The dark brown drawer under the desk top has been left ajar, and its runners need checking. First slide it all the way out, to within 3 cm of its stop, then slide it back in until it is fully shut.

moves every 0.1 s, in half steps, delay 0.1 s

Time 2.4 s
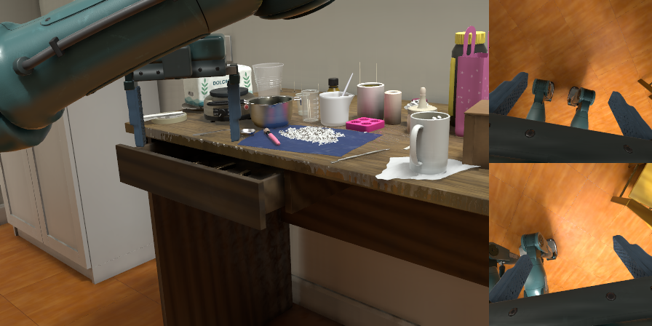C516 R480543424496600500600504499110e508489355 L370528470499600500600501500110e312506435

hold
R501500502
R507502505503504500500
R517506511504510502500e509522498
R527512519508516504500e513540500
R535518526509522505500e515552503
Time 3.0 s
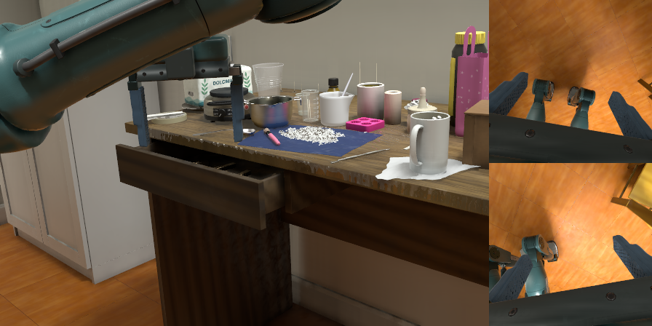C516 R481543425496600501600504496110e509491355 L370528470499600500600501500110e312506435

R541524533509528505500e518566509
R543532542511532507500e517576514
R542542551511536507500e513582525
R536548559509536505500e509584539
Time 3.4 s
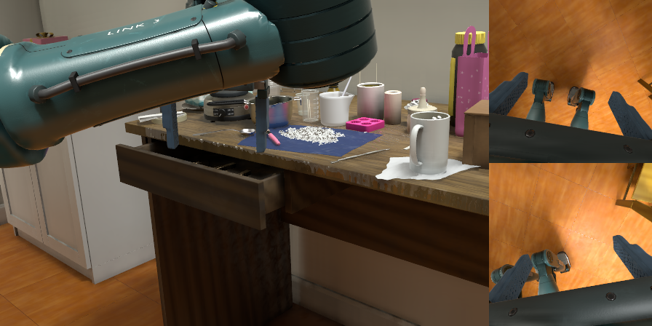C516 R489548432492599509597510477110e512504357 L370528470499600500600501500110e312506435

R525554568507536505500e504588554
R513556578505534503500e494586568
R497554586504530499500e484576581
R482548594503528495500e475564592
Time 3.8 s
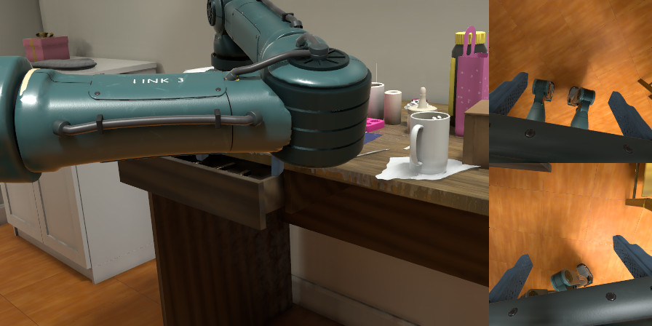C516 R494559445492598516587515454110e513522367 L370528470499600500600501500110e312506435

R470536598504526492500e466550599
R460522599505522488500e460532599
R453508597507518484500e454518598
R451496591509516482500e451510591
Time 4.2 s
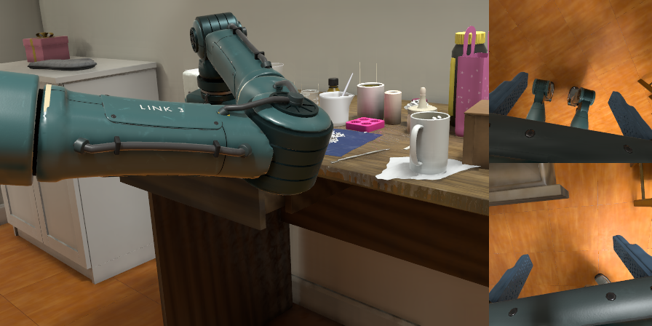C516 R489567465500598519578512439110e506533387 L370528470499600500600501500110e312506435

R452484582510514481500e450498584
R454476570510510481500e456488569
R461472559510508481500e459484557
R468476545508506485500e466486544
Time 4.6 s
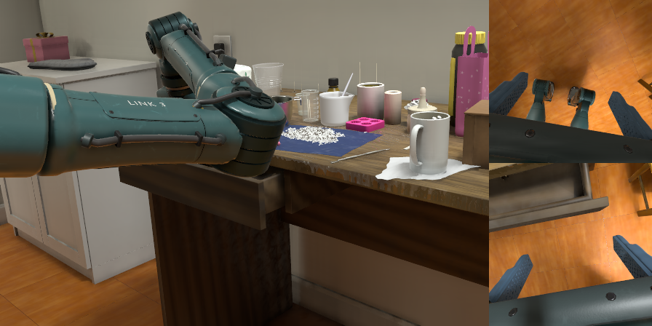C516 R478565482515596524573506432110e495533405 L370528470499600500600501500110e312506435

R477480532507506489500e474488532
R489488517505504493500
R495494507
hold
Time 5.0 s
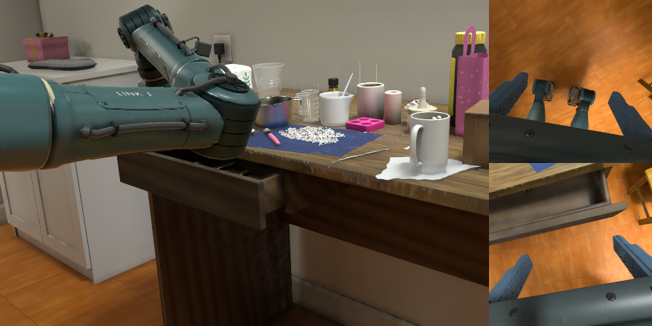C516 R474561490524593528570503429110e490531412 L370528470499600500600501500110e312506435

hold
hold
R508502506500498503460
R514504514500498503460
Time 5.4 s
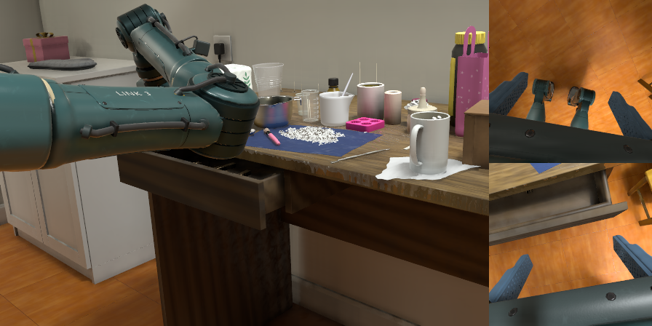C516 R473560490524593528571503429110e490531412 L370528470499600500600501500110e312506435

R521506519498500504460
R521508522497500503460
R524512522497500503460
R525514523497500503460
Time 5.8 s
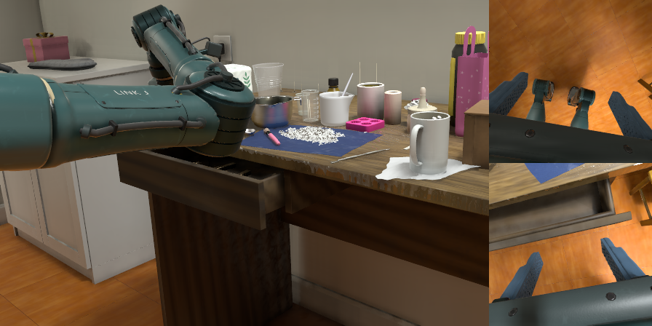C516 R478562494522594527571504430076e488530413 L370528470499600500600501500110e312506435

R523516525498500504460
R523520525497500503460
R523522525495500504460
R525526523495500504460
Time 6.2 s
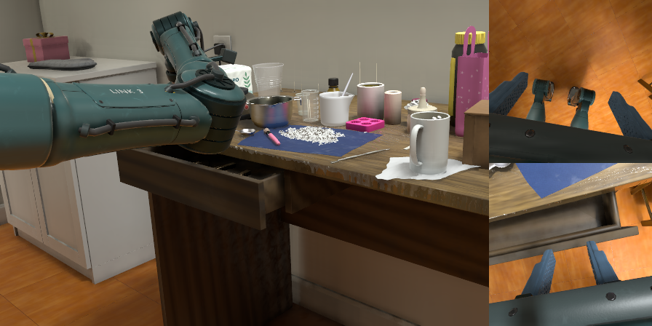C516 R483566499519595524571504429040e486530416 L370528470499600500600501500110e312506435

R524530522498500504465
R522534520498500504500
R517536517497500503500
R513538515497500503500
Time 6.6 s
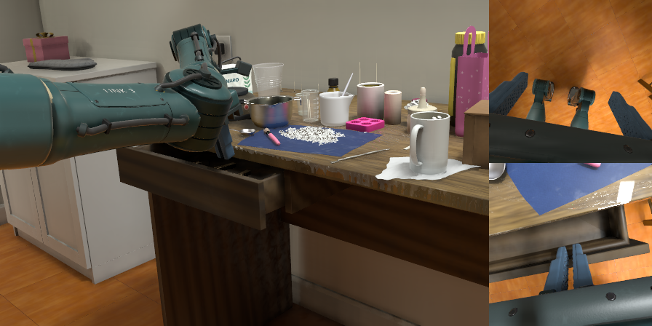C516 R487572504516596522571504429004e481530419 L370528470499600500600501500110e312506435

R509538511
R507536505
R503534503
R503532503
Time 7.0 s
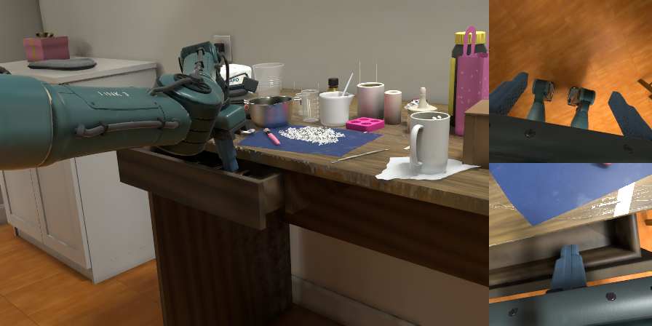C516 R489580505515597520571504429000e478532422 L370528470499600500600501500110e312506435

R503528503
R503524500
hold
R500504500
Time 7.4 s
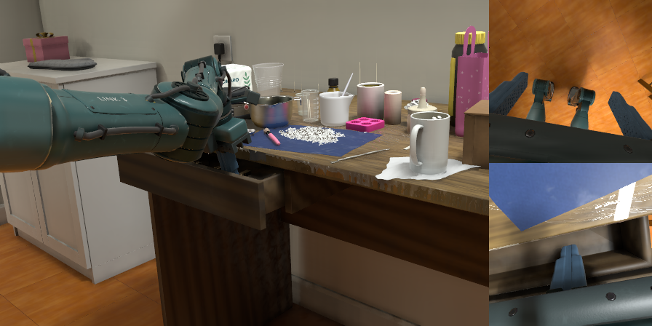C516 R489585506515597521571504429000e477534422 L370528470499600500600501500110e312506435

hold
hold
R492500494
R484500484
R480500480
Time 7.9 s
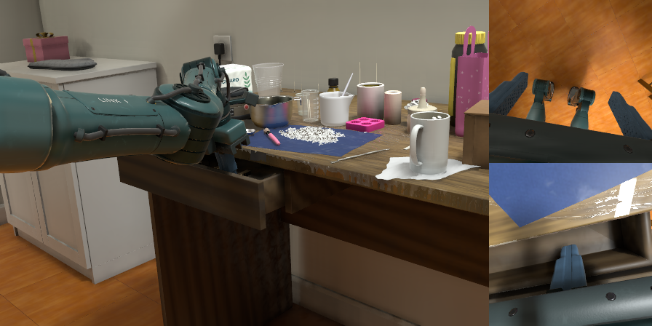C516 R488585505515597521571504429000e477535421 L370528470499600500600501500110e312506435

R479500478
R479500478e521504482
R479502478
R480502480
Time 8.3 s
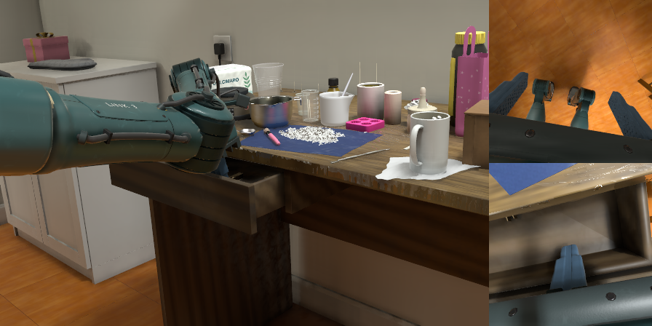C516 R484585501515597521571504429000e482537417 L370528470499600500600501500110e312506435

R480502480
R480502480
R479502478
R479502478
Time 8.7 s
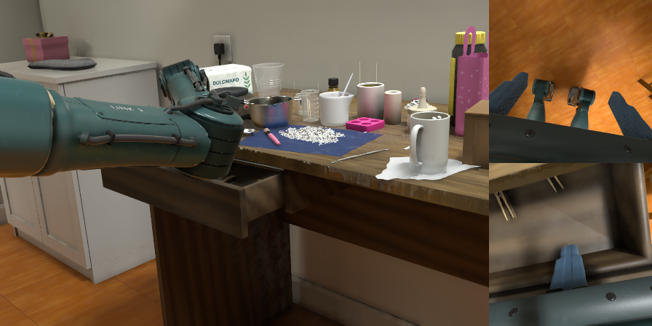C516 R480585497515597521570504429000e485538414 L370528470499600500600501500110e312506435

R479502478
R480502480
R480502480
R480502480
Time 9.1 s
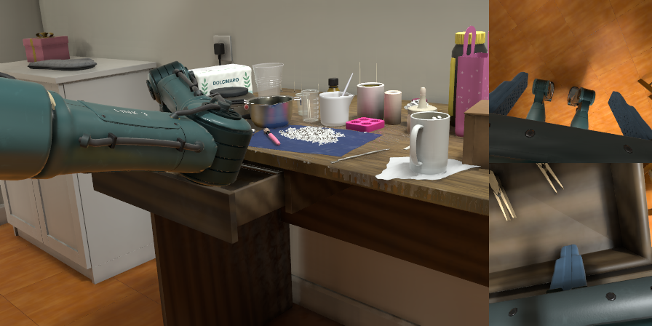C516 R476585492515597521571504429000e487539412 L370528470499600500600501500110e312506435

R482502481
R490504488
hold
hold
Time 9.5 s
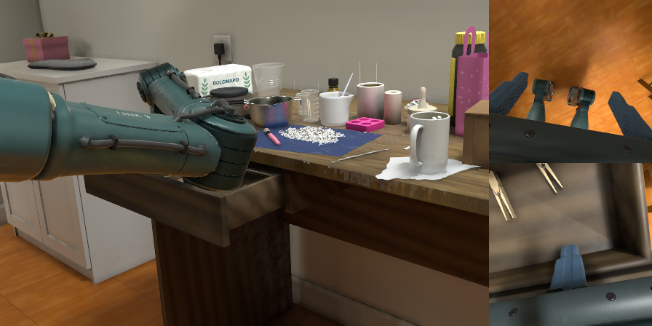C516 R473585489515597521571504429000e488540410 L370528470499600500600501500110e312506435

hold
R494504492499500498500
R486504486
R480504483
R480504483
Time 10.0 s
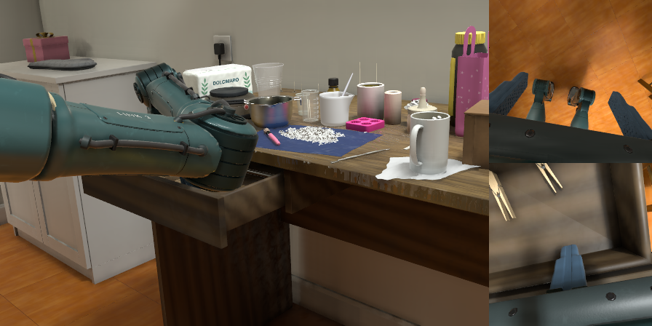C516 R472585488516597520570503429000e489540410 L370528470499600500600501500110e312506435

R479504484
R479506484
R485506492
hold
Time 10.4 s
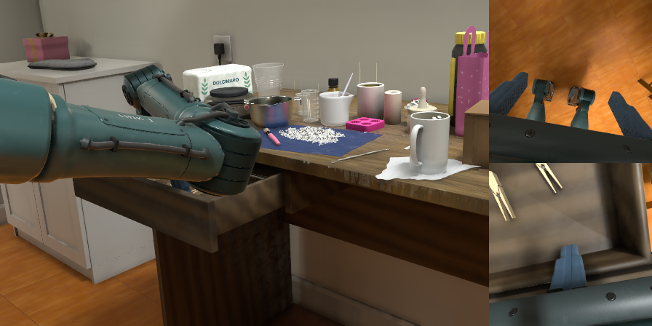C516 R468585484516597521570503429000e490541408 L370528469499600500600501500110e312506435

hold
R492506496498500501500
R486504493
R482504491
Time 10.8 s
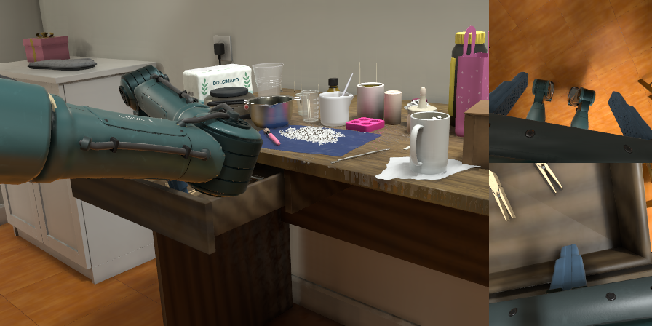C516 R467585484516597520570503429000e490541408 L370528469499600500600501500110e312506435

R484504493
hold
R494504500
hold
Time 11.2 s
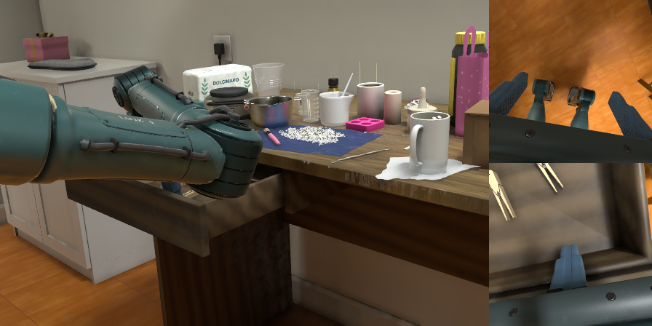C516 R465585482516597520570503429000e490542408 L370528469499600500600501500110e312506435

hold
R491506495
R485506492
R483506489
R484506490
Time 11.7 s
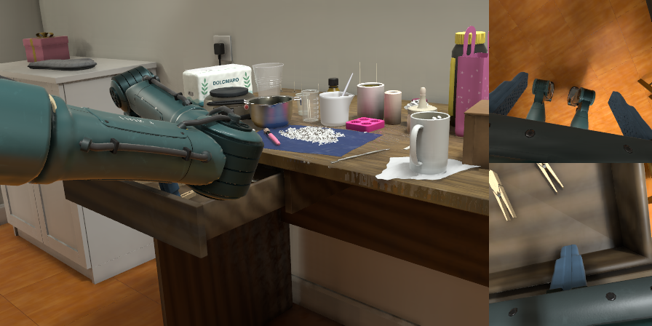C516 R464585481516597520570503429000e490542407 L370528469499600500600501500110e312506435

hold
R493506498
hold
hold
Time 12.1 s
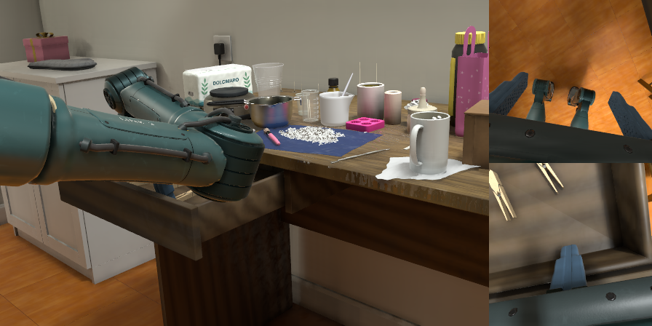C516 R462585479516597520570503429000e490543407 L370528469499600500600501500110e312506435

hold
R492506496503500500500
R486506493
R484506490
R485506492
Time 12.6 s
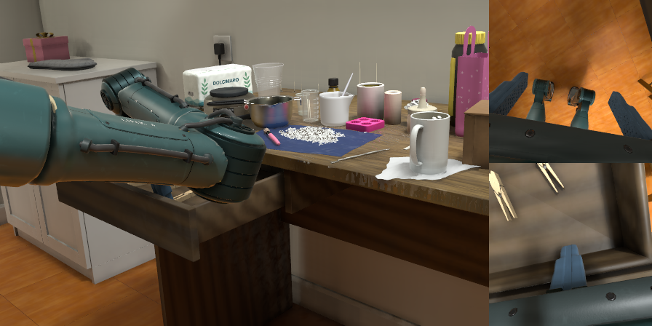C516 R461585478516597521570504429000e491543406 L370528469499600500600501500110e312506435

hold
R494506500
hold
hold
R491506495
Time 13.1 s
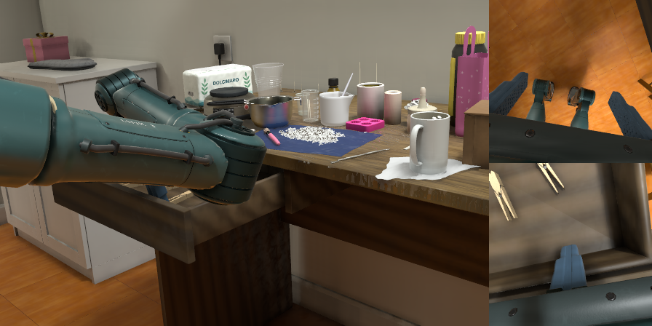C516 R459585477516596521570504429000e491543406 L370528469499600500600501500110e312506435

R487506490498498501500
R486506486e503498497
R490506488e503498497
R492506491e502498499
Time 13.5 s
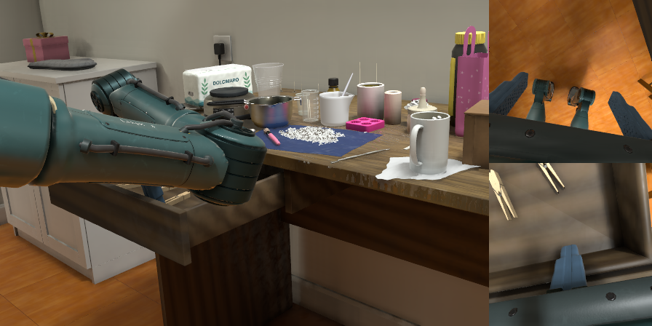C516 R458585475515597520571504429000e491543406 L370528470499600500600501500110e312506435

hold
hold
hold
R498506494499502498500
R495506491
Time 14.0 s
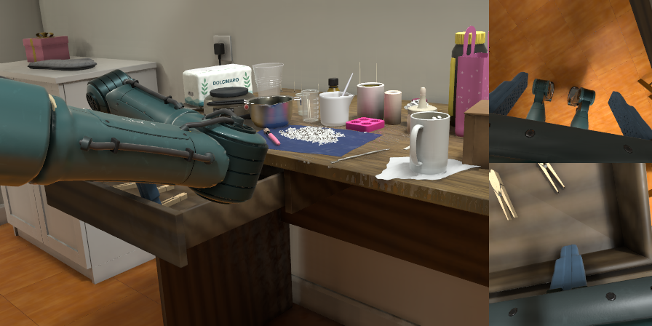C516 R457585474515597521571504429000e491543406 L370528470499600500600501500110e312506435

R493506488
R493506488
hold
hold
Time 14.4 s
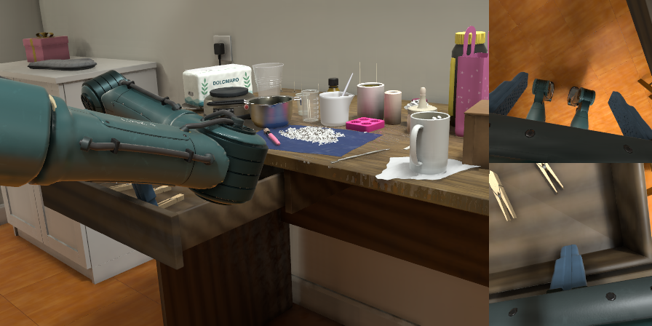C516 R455585472516597520570504429000e491543405 L370528470499600500600501500110e312506435

hold
R496506493
R491506486
R487506485
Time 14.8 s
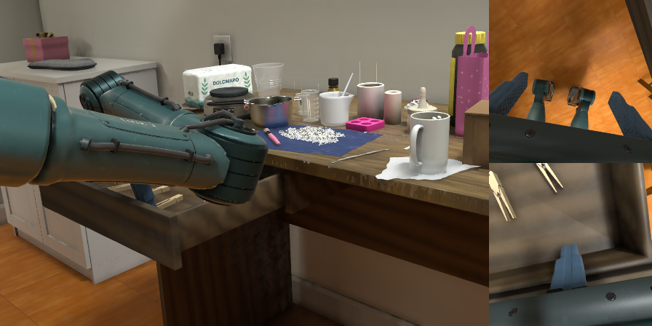C516 R455585472516597520570504429000e491543405 L370528470499600500600501500110e312506435

R488506486
R492506491
hold
hold
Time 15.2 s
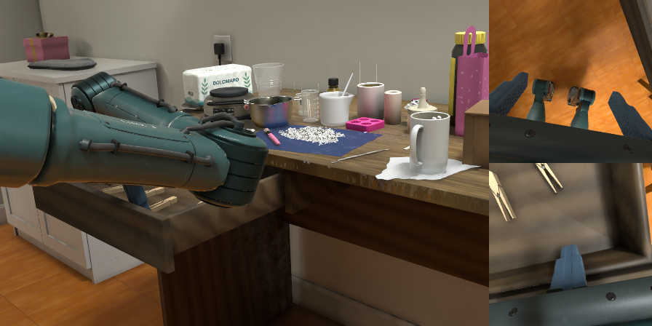C516 R452585469516597520570503429000e491544405 L370528470499600500600501500110e312506435

R495506494
R491506489500498500500
R488506486
R490506488
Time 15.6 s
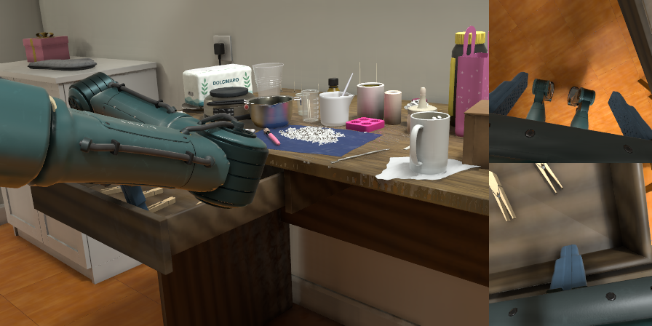C516 R451585468516597521570504429000e491544405 L370528470499600500600501500110e312506435

R487506487497498500500
hold
hold
R492498491
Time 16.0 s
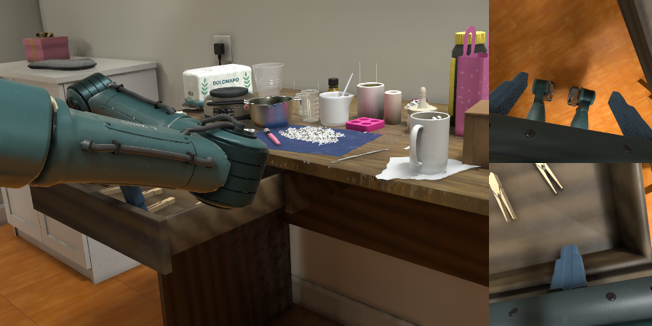C516 R451585468517596521570504429000e491544405 L370528470499600500600501500110e312506435

R496490495496496501500
R500476500
R501464504502498499500
R503456503505500496500
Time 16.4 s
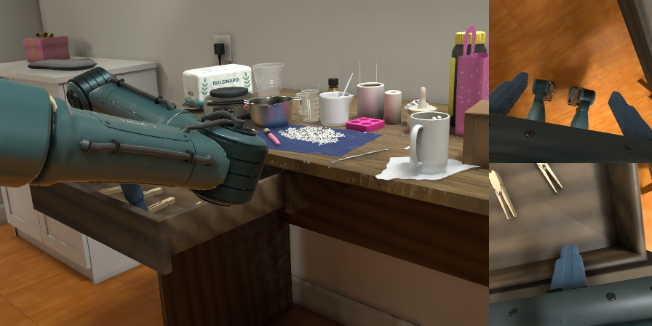C516 R451582468516597520571502430000e491543405 L370528470499600500600501500110e312506435

R497454497508500494500
R489460491509500492500e504476507
R484472484509500489500e506468508
R475484474511500488500e504472507
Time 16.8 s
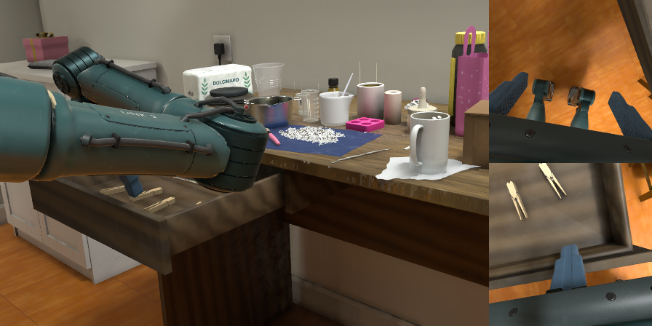C516 R450574467521595525571503430000e492540407 L370528470499600500600501500110e312506435

R467490467513500487500e498482510
R465496464514500486500e495482512
R466502466514500486500e489482517
R469516469516500484500e487488519
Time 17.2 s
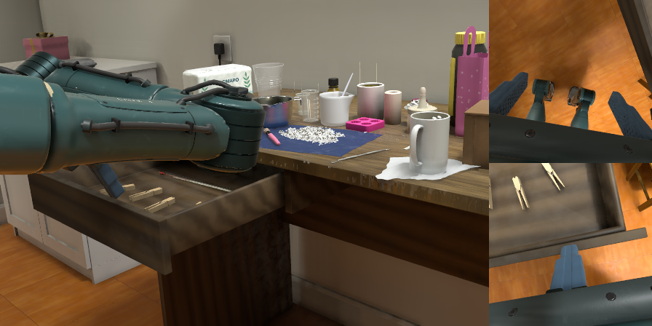C516 R444572460530589534572503430000e492535409 L370528470499600500600501500110e312506435

R471530472516500484500e481496521
R478538480514500486500e484498518
R487540487513500487500e484500516
R495542494509500489500e488506510
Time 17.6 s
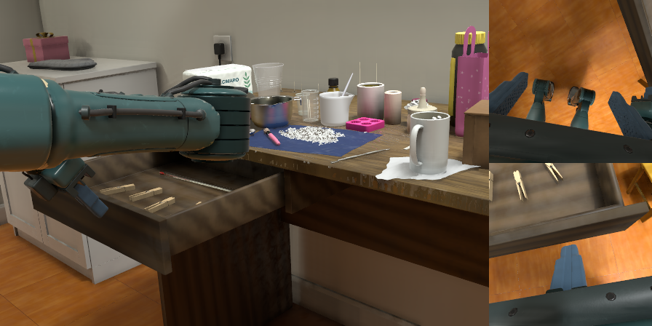C516 R439578455539581543572502431000e488533413 L370528470499600500600501500110e312506435

R499542498506500492500
R501540502505500496500
R503538503505500496500
R503534500
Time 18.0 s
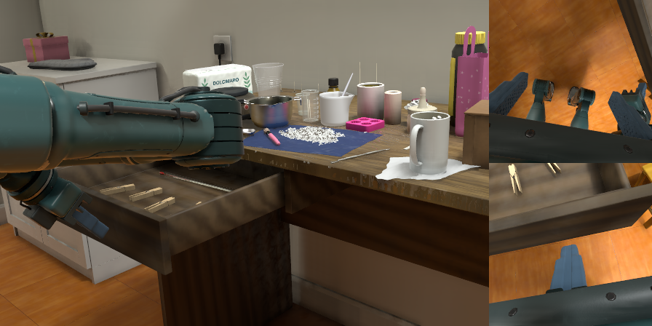C516 R439587455543577547572502431000e486536414 L370528470499600500600501500110e312506435

R501528502
R500516500502500499500
hold
hold
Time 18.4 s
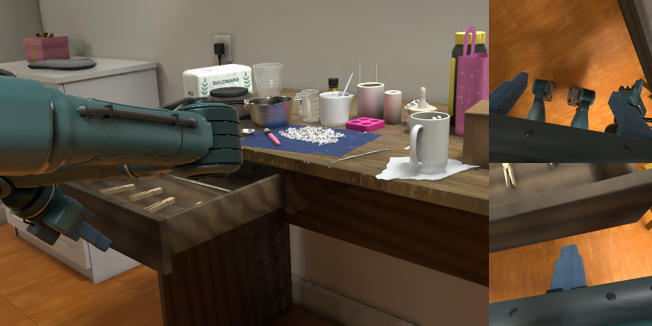C516 R439592455545575548572502431000e485539414 L370528470499600500600501500110e312506435

hold
R503500503
R505500506
R508500509501502502500
R509500511
